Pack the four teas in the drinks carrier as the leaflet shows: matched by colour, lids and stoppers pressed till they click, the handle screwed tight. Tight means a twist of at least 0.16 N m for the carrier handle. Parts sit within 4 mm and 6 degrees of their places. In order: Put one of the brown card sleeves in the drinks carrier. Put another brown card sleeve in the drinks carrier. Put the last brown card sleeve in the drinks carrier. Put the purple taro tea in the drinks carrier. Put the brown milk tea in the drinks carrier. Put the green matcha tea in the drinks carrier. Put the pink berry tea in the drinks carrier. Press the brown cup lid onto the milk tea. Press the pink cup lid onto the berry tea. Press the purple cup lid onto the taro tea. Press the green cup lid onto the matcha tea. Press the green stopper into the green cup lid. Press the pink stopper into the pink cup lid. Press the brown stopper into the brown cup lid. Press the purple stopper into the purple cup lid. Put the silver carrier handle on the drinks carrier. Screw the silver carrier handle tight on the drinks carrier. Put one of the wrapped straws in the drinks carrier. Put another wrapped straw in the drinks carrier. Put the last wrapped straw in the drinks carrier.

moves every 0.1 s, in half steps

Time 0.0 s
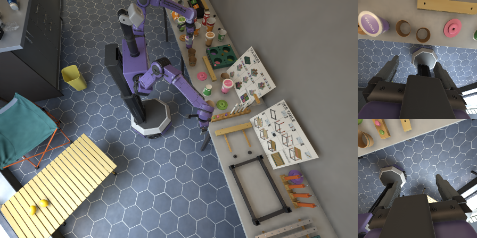C566 R530742346500600500517500401094e472674405 L515748544500600500517500401094e435668550

hold
R500496500 L500496500
R500486500e500486500 L500486500e500486500
R500470500e500470500 L500470500e500470500
R500452500e500454500 L500452500e500454500
R498438499e498446499 L498438499e498446499
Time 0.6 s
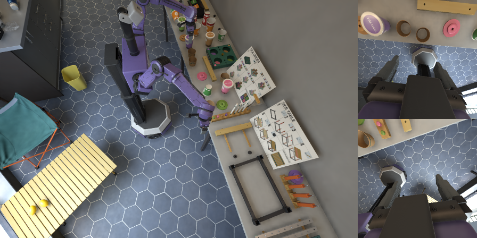C566 R531738346500600500517500401094e472671405 L515744544500600500517500401094e435665550

R498434499e498442499 L498434499e496444499
R500436500e498442499 L500436500e498444499
R500442500e500444500 L500442500e500444500
R500444500e500444500 L500444500e500444500
R500444500e500444500 L500444500e500444500
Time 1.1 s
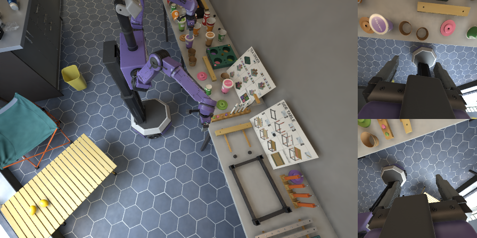C566 R530726346500600500517500401094e472660405 L515731544500600500517500401094e434653550

R500444500e500444500 L500444500e500444500
R500444500e500444500 L499444502e500444500
R499444502e500444500 L499444502e500444500
R499444502e500444500 L500446500e500444500
R500450500e500444500 L500450500e502444501
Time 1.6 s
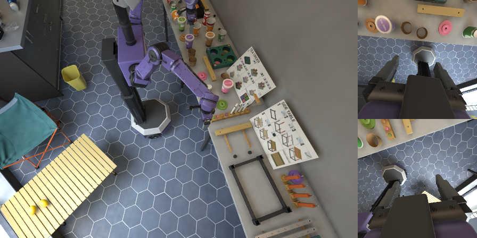C566 R530716346500600500517500401094e471649405 L515721545500600500517500401094e434642550

R500462500e504450501 L500462500e504448501
R500478500
hold
hold
hold
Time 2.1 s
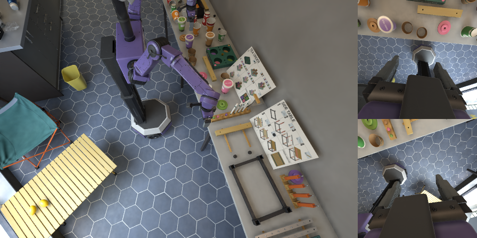C566 R531710346500600500517500401094e472642405 L515716544500600500517500401094e435636550

hold
hold
R498500501
R497506510503500503500
R495516524508498508500e497500489
R494530544515496515500e497500481
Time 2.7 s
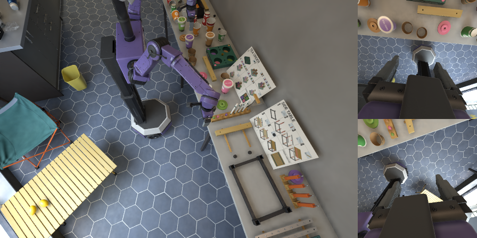C566 R530712348498600502517503402094e472642405 L515715545500600500517500401094e435636550

R490540564519492520500e493500473
R487544584523488527500e493502467
R482544601526484532500e491502460
R476538614527480537500e488504453
R470528620525474538500e487506444
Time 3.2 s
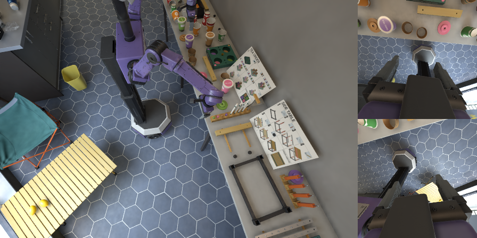C566 R527720366477596517524523405094e471643398 L515715544500600500517500401094e435636550

R468516614520470539500e484512431
R466506590513466535500e482522410
R473498553505468526500e480538386
R485494515498472516500e478554373
R500490485493478504500e477570369
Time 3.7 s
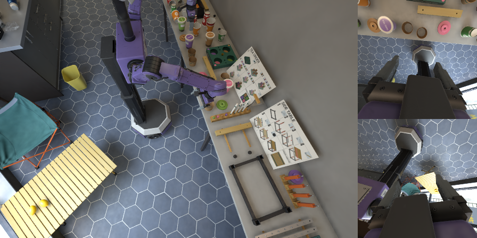C566 R522721379455588515537534413094e467647380 L515715545500600500517500401094e435636550

R514484465488486490500e473582374
R525478449485494479500e469592381
R531472436483502470500e466598393
R533468426483512464500e466600405
R534466418484520460500e467604418
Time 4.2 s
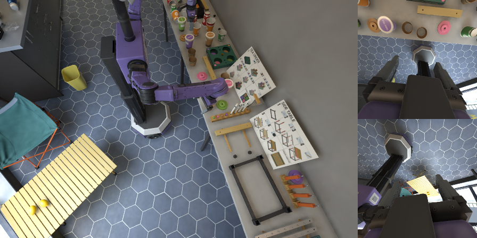C566 R527717369469595505542518411094e461665357 L515715545500600500517500401094e435636550

R529468413484528460500e469598433
R523470411486532461500e472596444
R516476413489534466500e475584457
R510480422492532471500e480574467
R504486433494528477500
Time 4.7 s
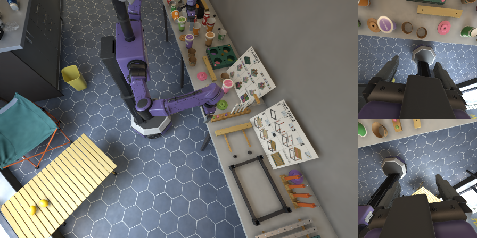C566 R531711352494600501525503403094e455683346 L515715544500600500517500401094e435636550

R500490448496522484500
R499494466497514489500
hold
R500498494499504498500
hold
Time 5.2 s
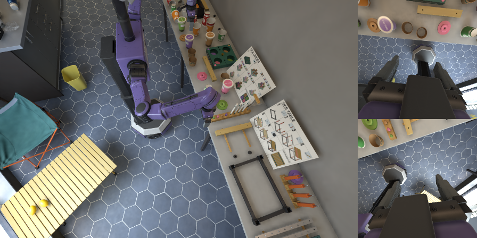C566 R531710346500600500517500401094e453688344 L515715544500600500517500401094e435636550

hold
L500502500
L502518499500506500500
L505542497500514500500
L511578497500526500500
L518608497500536500500
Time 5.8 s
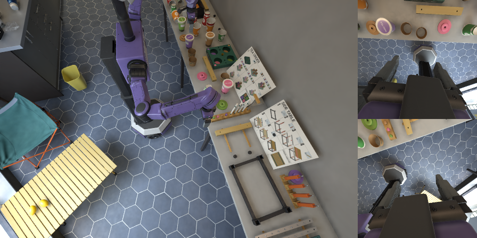C566 R530710346500600500516500401094e453688344 L516721544500600500511500401094e437637551

L520630495500544500500
L521640493500548500500
L521644493499548498500
L521646493499550498500
L521646493499550498500e579570522
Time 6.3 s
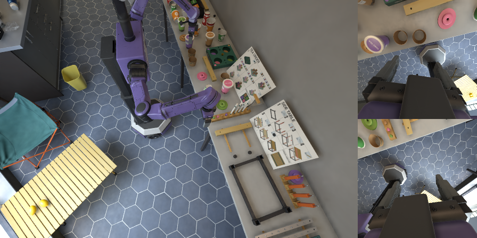C566 R531710346500600500516500401094e453688344 L520748543499600500480500402094e452646555

L523648494501550498500e580578518
L523648492501550498500
L523648492501548498500
L521646493499548498500
L521638493499546498500
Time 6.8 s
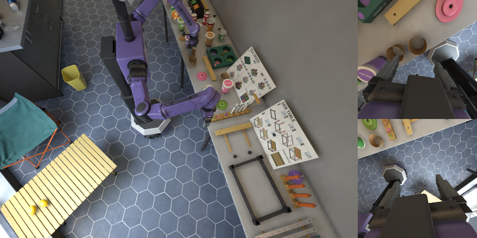C566 R531710346500600500516500401094e453688344 L524777542499600500448500414094e467662557

L516618494499540498500
L514592496501530498500
L507558498501518498500
hold
hold
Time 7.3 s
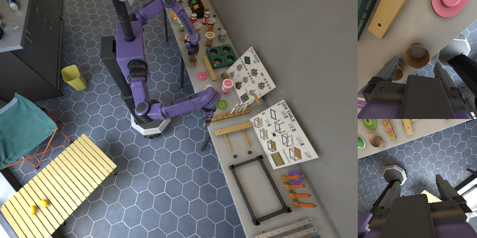C566 R531710346500600500516500401094e453688344 L527794541500600500433500426094e475675557

L500504500500502500500
hold
hold
L500512500
L500526500
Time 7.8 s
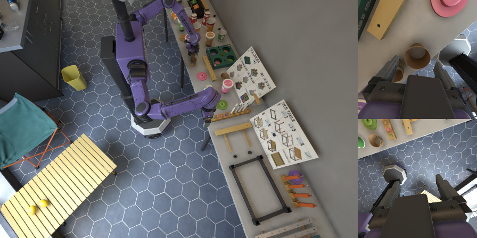C566 R531710346500600500516500401094e453688344 L527795541500600500432500427094e475676557

L500538500
L502544501
L502546501
L500542500
L500530500
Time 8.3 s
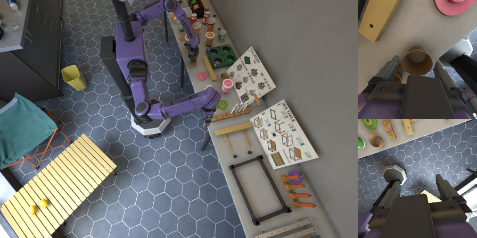C566 R531710346500600500516500401094e453688344 L527803541500600500432500427094e478682556

hold
hold
L499502502500500500479
L499500502
hold
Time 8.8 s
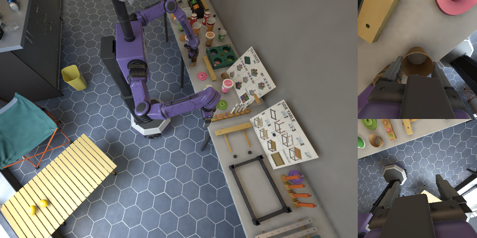C566 R531710346500600500516500401094e453688344 L527805541500600500432500427076e478683556

hold
L500496500500500500497
L498482499
L494464500
L478446504
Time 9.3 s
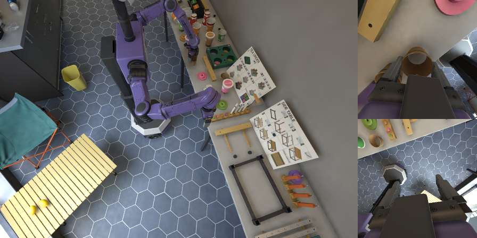C566 R531710346500600500516500401094e453688344 L527802541500600500432500427076e478681556

L457436511e465432521
L426438519e454420524
L402448524e447418525
L387458526e445422520
L384464528e443428517
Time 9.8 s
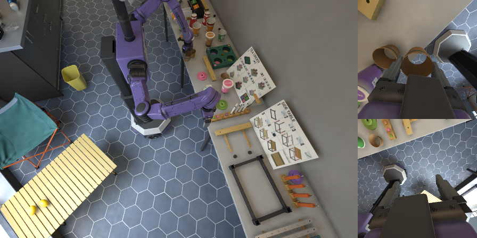C566 R531710346500600500516500401094e453688344 L511791545500600500432500427076e469666560

L400472522e451442511
L422480518
L451488511
hold
hold
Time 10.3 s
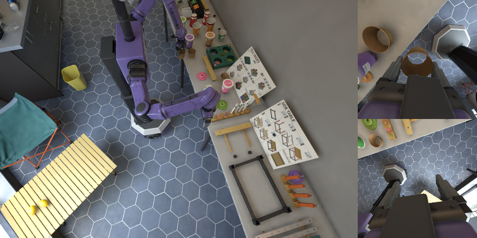C566 R531710346500600500516500401094e453688344 L499788548500600500432500427076e462658561

hold
hold
hold
B500500497
B500500487
B500500472
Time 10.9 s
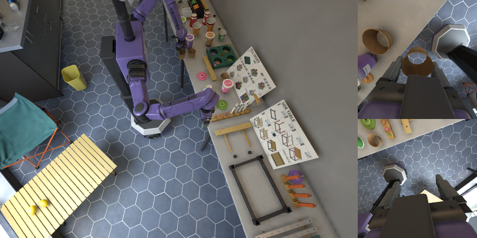C566 R528710343500600500514500401094e452688343 L500788546500600500430500428076e463658561

R497500497 B500500458
L501498496 B500500447
R495502495 B500500438
B500500431
L500500498 B500500427
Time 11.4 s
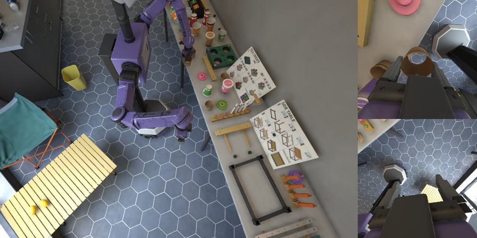C566 R496710319500600500492500400094e424689336 L515787522500600500416500446076e481658547

R498498500 B500500426
B500500428
B500500433
B500500440
B500500451
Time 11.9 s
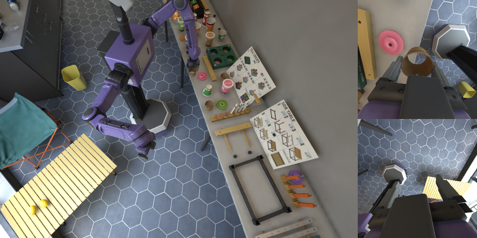C566 R455710300500600500467500406094e389689336 L524787493500600500405500468076e498658524

R503500504 L501500504 B500500463
B500500477
R505500503 L501500504 B500500490
R505498503 L501500504
hold
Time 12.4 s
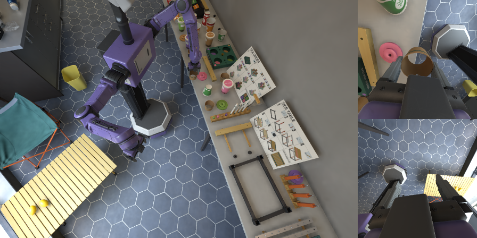C566 R445710298500600500461500408094e379689338 L526787486500600500403500474076e502658517

hold
hold
hold
hold
B508500505
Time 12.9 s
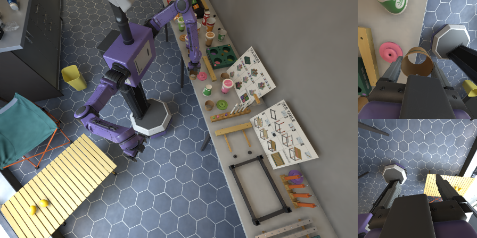C566 R446710298500600500462500408094e379688338 L526787486500600500403500474076e502658517

B521500514
B535501523
R518504497 B546501531
L510506500 B554502536
B559502540
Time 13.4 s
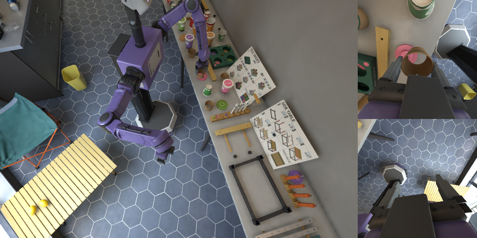C566 R486711296500600500472500404094e410688329 L545787492500600500407500464076e516658519

B559502540
B555502537
B548502533
B538501525
B525501515
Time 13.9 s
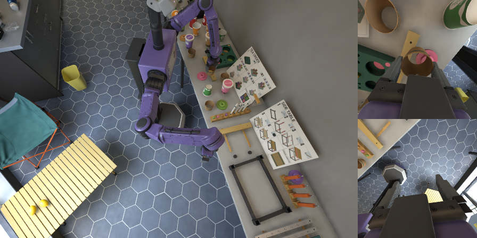C566 R532711299499600500484500401094e455688322 L566788500499600500412499453076e534658524

R488498499 L494496498
hold
hold
L496498500
hold
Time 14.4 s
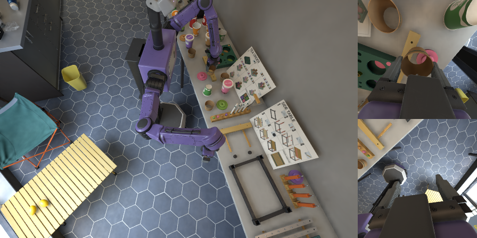C566 R531710298500600500484500401094e458688321 L566787500500600500412500452076e536658525

hold
E509502
E533507
E565515
L498498500 E593521
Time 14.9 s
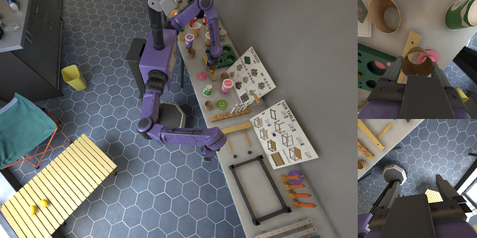C566 R532710299500600500484500401094e458688321 L566787500500600500412500452076e536658525

E604523
E595521
E566515
hold
hold
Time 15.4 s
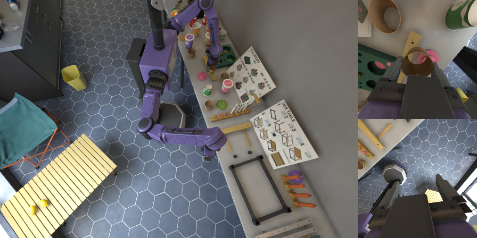C566 R532710299500600500484500401094e458688321 L566787500500600500412500452076e536658525

R498500499 L501500498
hold
hold
hold
L505500515
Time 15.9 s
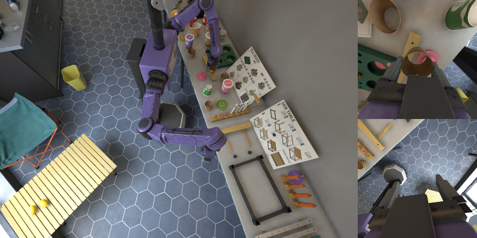C566 R532710298500600500484500401094e458689321 L567787500500600500412500452076e536658525

L516500532
L531502559
L545504583
L553504600
L559504610
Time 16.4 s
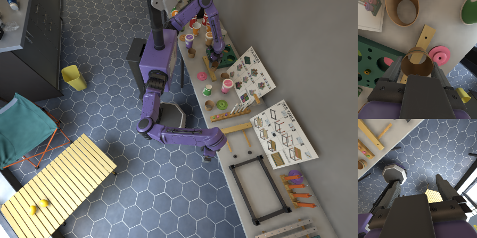C566 R532710298500600500484500401094e458689321 L574788514500600500412500452076e536661534

L561504615
L560504617
L559506614
L557510606
L546516589e495546548
